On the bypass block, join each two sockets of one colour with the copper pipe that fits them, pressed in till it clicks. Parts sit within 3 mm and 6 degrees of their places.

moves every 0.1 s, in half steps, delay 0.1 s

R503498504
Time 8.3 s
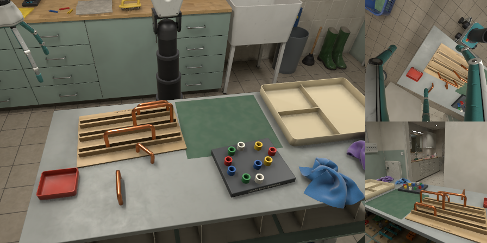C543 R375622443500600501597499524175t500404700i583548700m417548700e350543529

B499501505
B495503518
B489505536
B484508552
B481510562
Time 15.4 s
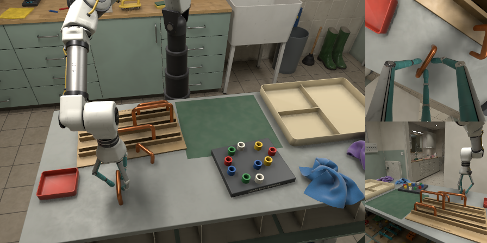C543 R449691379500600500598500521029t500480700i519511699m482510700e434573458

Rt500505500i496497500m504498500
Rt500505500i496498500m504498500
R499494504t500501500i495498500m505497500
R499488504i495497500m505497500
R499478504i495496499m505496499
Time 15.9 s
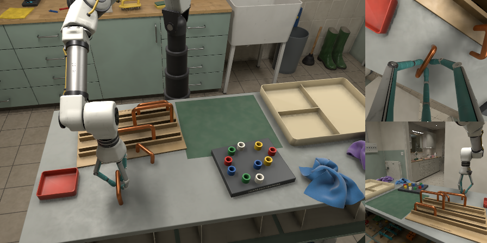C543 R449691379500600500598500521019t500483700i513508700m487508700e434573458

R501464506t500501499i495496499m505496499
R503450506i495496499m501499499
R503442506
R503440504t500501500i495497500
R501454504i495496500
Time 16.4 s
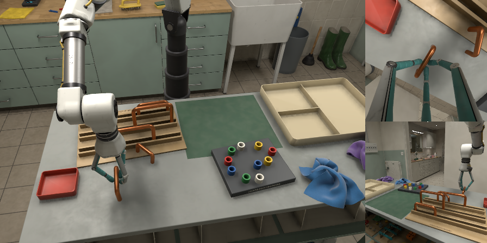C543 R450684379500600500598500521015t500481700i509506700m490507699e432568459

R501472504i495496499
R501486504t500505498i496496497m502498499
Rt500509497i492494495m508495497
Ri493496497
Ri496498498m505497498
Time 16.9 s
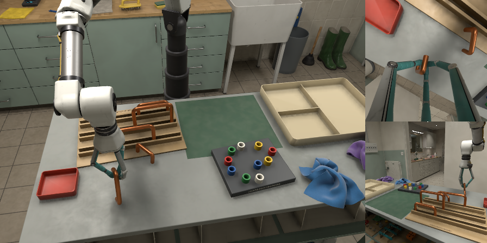C543 R450680379500600500598500521003t500487698i502500697m493504698e431565459

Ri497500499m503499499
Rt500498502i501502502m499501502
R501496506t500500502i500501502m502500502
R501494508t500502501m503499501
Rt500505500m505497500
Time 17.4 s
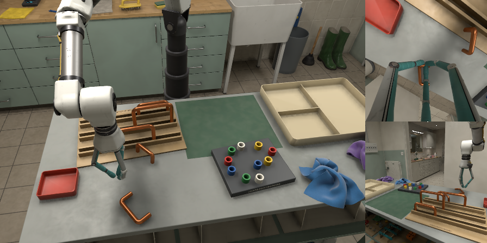C543 R450680379500600500598500521003t500489699i503501700m493504700e431564460

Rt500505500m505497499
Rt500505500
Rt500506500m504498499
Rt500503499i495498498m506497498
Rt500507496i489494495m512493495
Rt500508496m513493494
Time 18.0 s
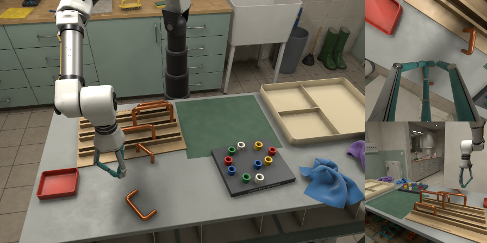C543 R450679380500600500598500521000t500493699i504502700m495502700e431564460

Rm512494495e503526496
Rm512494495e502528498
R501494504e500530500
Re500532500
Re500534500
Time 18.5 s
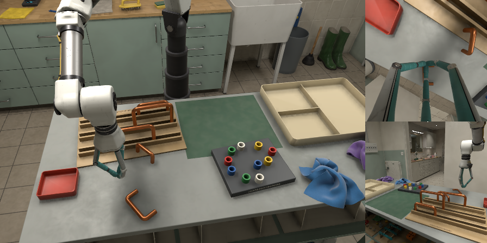C543 R450679379500600500598500521000t500494699i504502700m495502700e430565460

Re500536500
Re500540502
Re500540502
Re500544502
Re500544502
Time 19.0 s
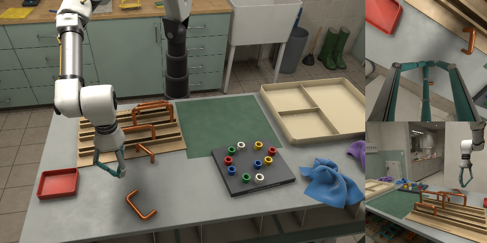C543 R450679379500600500598500521000t500494699i504502700m495502700e429569462

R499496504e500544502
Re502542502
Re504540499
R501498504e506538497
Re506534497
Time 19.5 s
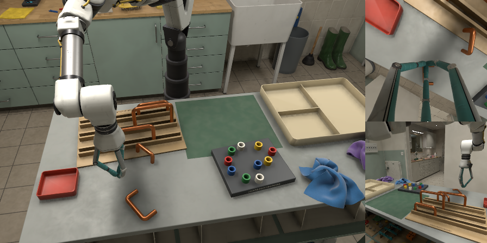C543 R450679380500600500598500521000t500494699i504502700m495502700e428574464

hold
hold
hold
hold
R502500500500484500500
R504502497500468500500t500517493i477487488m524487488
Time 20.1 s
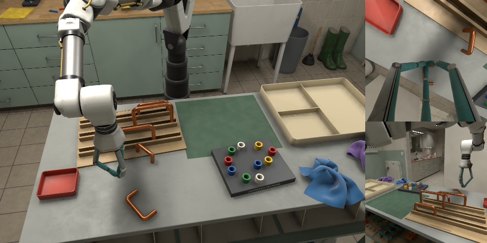C543 R450679380500600500598500521000t500494699i504502700m495502700e428575464

R505502495500454500500t500531485i461478475m540477475
R505500495500450500500t500542476i448470461m553470460
R503500496500448500500i448470461
R503500496500448500500t500537480i452471464m550472463
R505502493500446500500t500534482i453471466m548472465
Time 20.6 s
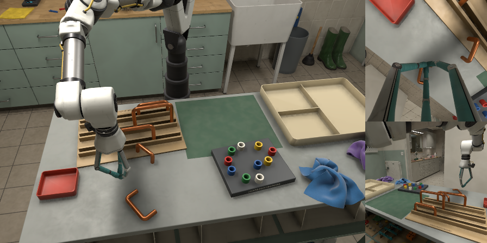C543 R451680378500600501589500546000t500498696i502503699m496502700e429578463

R507502493500446500500t500535481i452470464m550471463
R507502493500446500500t500526488i463476475m539477474
R507500493500446500500t500508498i486490492m516491491
R505498493498448500500t500493503i504500500m497502499
R507498493498448500500i505501500m496502499
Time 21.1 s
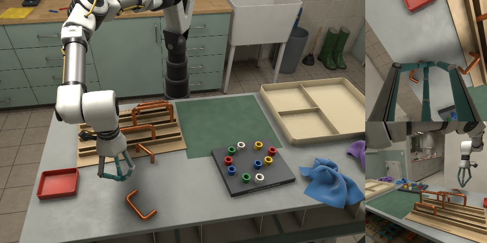C543 R452681376500600501564499577000t500496698i504503699m495503700e430582461

R507500493498448500500t500493501i506503500m495503500
R505500493500446500500t500497500i503502500m497502500
R505500493500446500500t500496500i504502500m497502500
R505500495500446500500t500497500m497502500
R505500495500446500500i503501500
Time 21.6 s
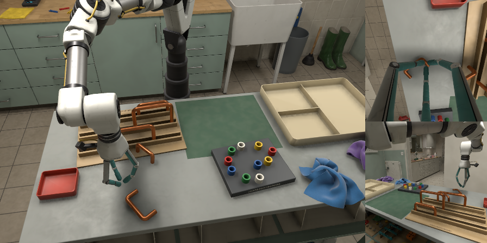C543 R454681374500600501533499594012t500488699i511506699m489506699e432585460

R505498495498448500500t500497500i503502500m497501500
R507498495498448500500
R507498495498448500500t500497500i502502500m498501500
R507500495500446500500i501501500
R505500495500446500500t500498500i502501500m498502500
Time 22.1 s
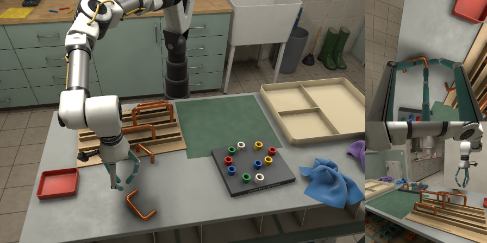C543 R456681372499600500498500600021t500483699i514509699m486508699e433588459

R503502496500446500500
R504502497500446500500t500498500i502501500m498501500
R504502497500446500500
R504500497498450500500
R502500502498464500500
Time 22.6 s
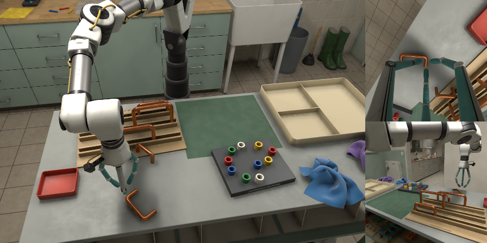C543 R457682370499600500462499593026t500480699i517510700m483510699e435592457

R501498504
hold
R499496506500496500500
hold
R499496506
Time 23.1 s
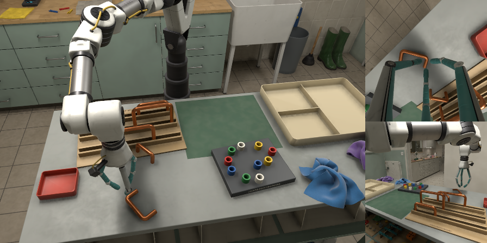C543 R457683370499600500451500587026t500480699i517510700m483510699e435592457

hold
hold
R501496504498484500500t500499500i501501500m499501500
R502498502498468500500t500497500i503501500m497502500
R504500497500454500500
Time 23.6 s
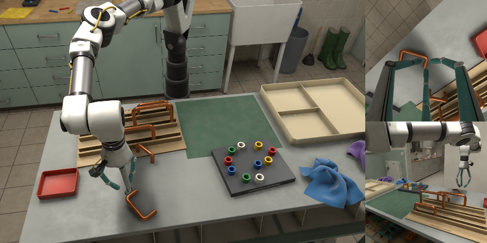C543 R457683370499600500446500584029t500479699i518511700m482511699e435592457

R503500496500450500500t500497500i502501500m498501500
R503500496500448500500i501501500
R504500497500448500500i501501500m499501500
R504500499500446500500
R506500499500446500500
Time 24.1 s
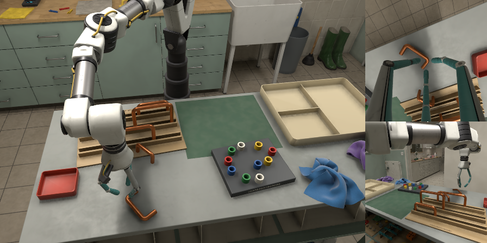C543 R458683368499600500420499560035t500476699i521512700m479512699e438597456

R504502499500446500500
R506502497498446500500
R504500499498448500500
R506502499498448500500
R506500499500448500500
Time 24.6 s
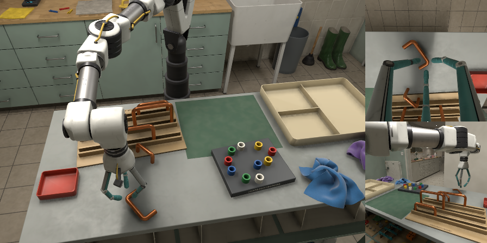C543 R460684366499600500404500528035t500476699i521512700m479512699e441602455

R504502499500446500500
R506502499500446500500
R504502499498446500500
R506502501500446500500
R504500501500448500500
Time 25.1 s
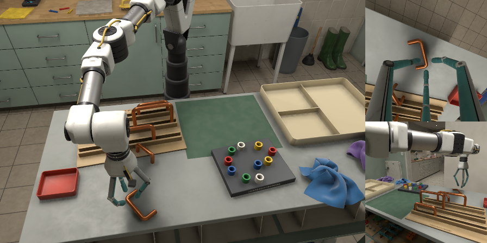C543 R461685364500600500400500492035t500476699i521512700m479512699e445605453

R504502501500448500500
R504504501498448500500
R504506501498446500500
R504506501498446500500
R504506501500446500500
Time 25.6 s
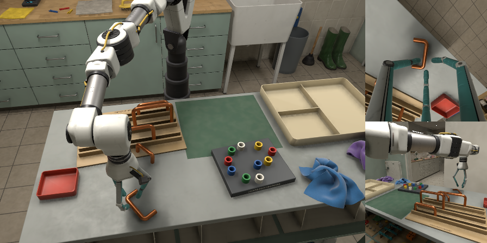C543 R461686363500600500408500461035t500476699i521512700m479512699e448607452

R504504501500448500500
R506508501500456500500
R506512501500464500500
hold
hold
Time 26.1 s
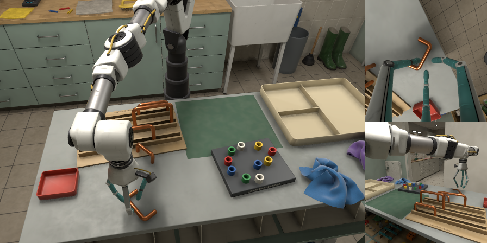C543 R462689361500600500424500435035t500476699i521512700m479512699e455608451

R500500512498496500500
hold
hold
R500496512
hold
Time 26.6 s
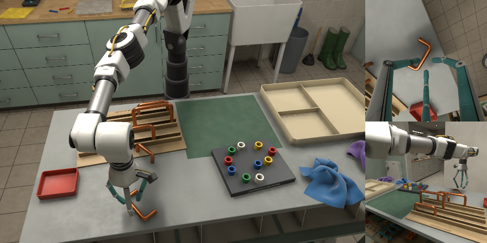C543 R462690360500600500426500433035t500476699i521512700m479512699e456609450

hold
hold
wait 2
R498516518i498499499m501499499
R497536523t500505499i492495498m508495498
R495548525t500501500i499499500m501499500
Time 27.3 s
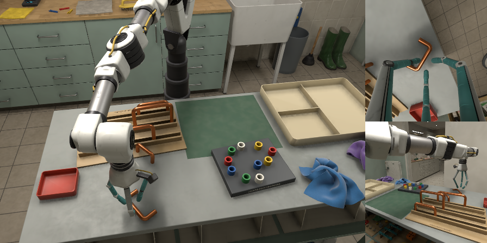C543 R463692361500600500426500433030t500477699i518510699m482511698e455610451

R495546521t500503499i496498499m504498499
R496538517t500499501i503502501m497502501
R498528514m498501501
hold
R500506512
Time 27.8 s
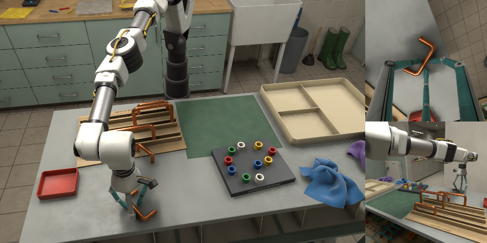C543 R462700362500600500426500433031t500478700i519511699m482511699e455613451

hold
Rt500503500i498499500m502499500
Rt500505500i496498500m504498500
Rt500505500
Rt500505500i496498500m504498500
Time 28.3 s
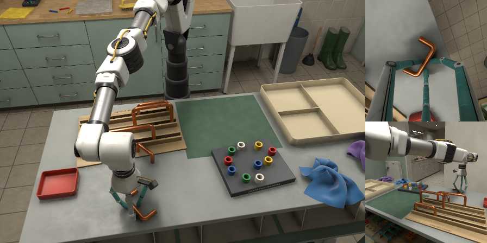C543 R462700362500600500426500433023t500482700i515509699m485509699e455613451

Rt500505500i496498500m504498500
Rt500500499i496497500m504497500
Ri496497500m499500500
Ri496497500
Rt500499500i496497500
Ri496497500
Ri495497500
R498498512i495497500
R498494514i495497500
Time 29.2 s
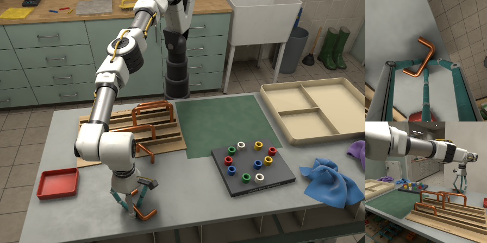C543 R462700362500600499426500433019t500480699i509506700m485509700e455613451

R498490514i495496500
R496482515i495496499
R498468512t500504499i495496497m505497498
R499454510t500511496i488492493m513492495
R499442510498500500500t500518494i481487490m520488492
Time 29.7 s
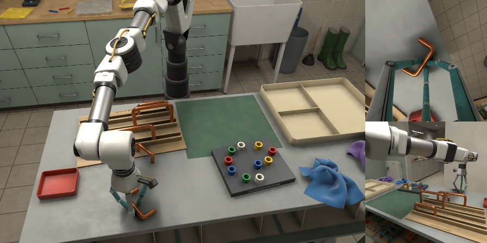C543 R462697362500600500426500433014t500480699i504504699m489507698e453612452

R499436510t500518494i481486490m517490493
R497448510
hold
hold
hold
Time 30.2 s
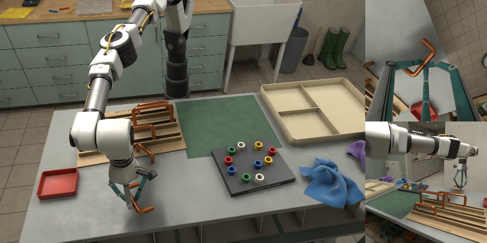C543 R462689362500600499426499433008t500482698i501505698m493504697e450608452

hold
hold
R500496512
R500494514
hold
R498494514
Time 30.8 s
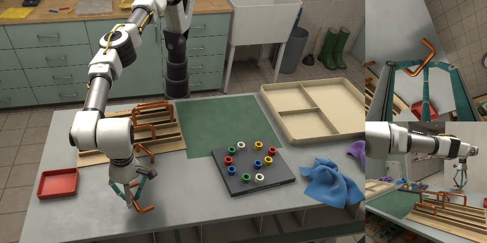C543 R462688362500600499426499433008t500482698i501505698m493504697e450608452

R498496512
hold
hold
hold
R506478513500510500500
R514460516500522500500
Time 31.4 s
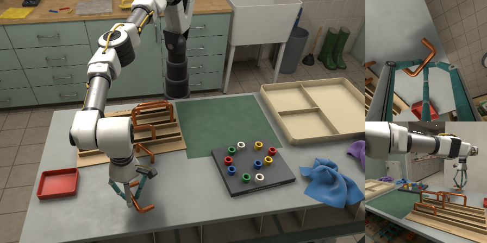C543 R462688363500600499426499433008t500482698i501505698m493504697e449608452

R535448524500536500500i483485490
R553448533500544500500
R568458541500548500500
R575468547498550500500
R579478548500550498500
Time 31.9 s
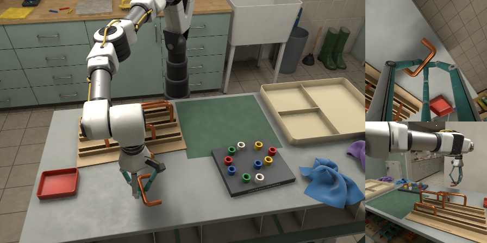C543 R473680367499600499410499456008t500482698i501505698m493504697e445604453

R581486548500552498500
R583488548500552498500
R585490547500552498500
R585492545500550498500
R582496544500550498500
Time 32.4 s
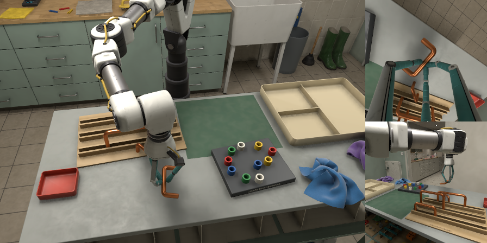C543 R489678375499600499401499489008t500482698i501505698m493504697e443603454

R582498542500550500500
R584496539500552500500
R584494539500552500500
R582494540500552498500
R580494540500552498500
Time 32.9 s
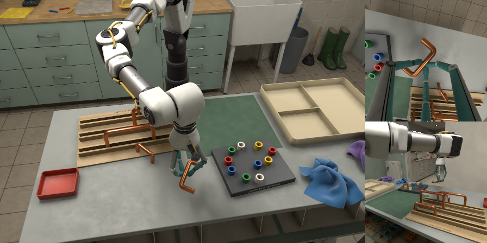C543 R506678382499600499403499523008t500482698i501505698m493504697e448607452

R580494540500552498500
R582494540500550500500
R586496537500550500500
R586498539500550500500
R586502539500552500500
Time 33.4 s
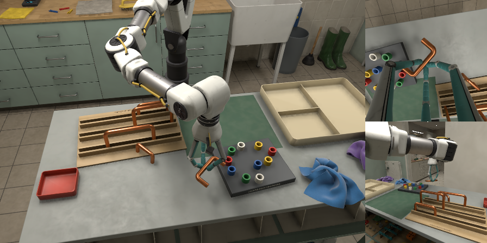C543 R522678389499600499416500554008t500482698i501505698m493504697e456612451

R584502539500552500500
R584500539500552500500
R582498540500550500500
R582498542500550500500
R582502542500550500500
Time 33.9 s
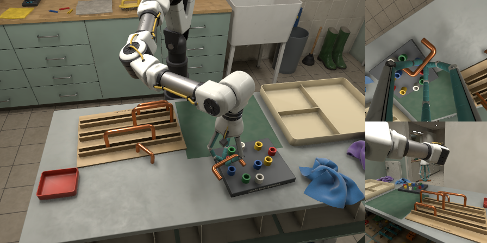C543 R537679395499600500437499577008t500482698i501505698m493504697e465616450

R584508541500546500500
R580520538500534500500
R569528533
R547524522
hold
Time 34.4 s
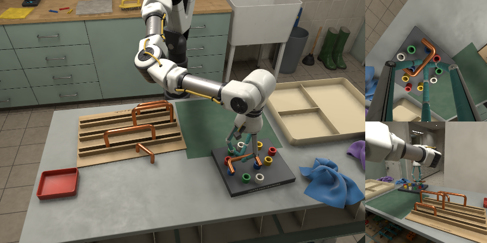C543 R552682401499600501457499590008t500482698i501505698m493504697e476621450

hold
R501498504
Ri483484490
hold
R499496504
hold
R498502502t500514496i487486493m512494495
R500514502t500512497i490488494m509495497
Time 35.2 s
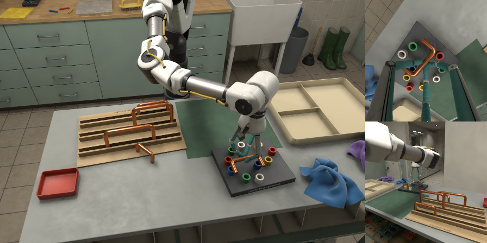C543 R554684402499600500458499591008t500482699i501504698m493503697e479622450

R500522502498502498500t500510497i492489495m507497497
R502526502t500509498i493490496m506497498
R500520502t500505499i496495498m503498499
R500510502t500501500i499500500m501500500
R500502502500500500500t500499500i501500500m499500500
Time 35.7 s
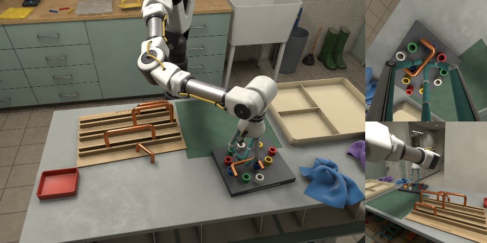C543 R555688402500600500459500591010t500481699i502506699m492505697e478623451

Ri501500500m499500500
Rt500498499i502500499m498500499
Rt500497499i502501499m498501499
Rt500497500i503501500m497502500
Rt500499500i502501500
